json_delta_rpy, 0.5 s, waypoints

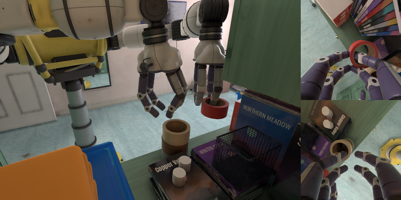R 819 96 190, 13 6 -99, -91 -40 -14, 27, tips 30 -26 235, 29 26 235, -29 24 234, -29 -24 234. L 874 279 185, 10 -10 -99, 66 -74 14, 6, tips 29 17 233, 29 -14 233, -29 -9 234, -29 10 234. Camera 1203 -301 482, -69 59 -42, 65 76 -2

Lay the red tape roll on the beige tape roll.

{"right": {"position": {"x": -64.9, "y": -91.5, "z": 22.6}, "rotation": {"roll": 0.0, "pitch": 0.4, "yaw": 0.0}, "thumb": {"thumb_x": 0.0, "thumb_y": 0.1, "thumb_z": 0.1}, "index": {"index_x": 0.0, "index_y": -0.4, "index_z": 0.4}, "middle": {"middle_x": 0.0, "middle_y": 0.4, "middle_z": -0.2}, "ring": {"ring_x": 0.0, "ring_y": -1.2, "ring_z": 0.2}}, "left": {"position": {"x": -28.5, "y": -109.5, "z": 19.8}, "rotation": {"roll": 0.2, "pitch": 0.4, "yaw": -0.5}, "grip": 0.00, "thumb": {"thumb_x": 0.1, "thumb_y": -19.5, "thumb_z": -8.7}, "index": {"index_x": 0.0, "index_y": 28.6, "index_z": -13.8}, "middle": {"middle_x": 0.0, "middle_y": 31.6, "middle_z": -16.8}, "ring": {"ring_x": 0.0, "ring_y": -31.6, "ring_z": -16.8}}}
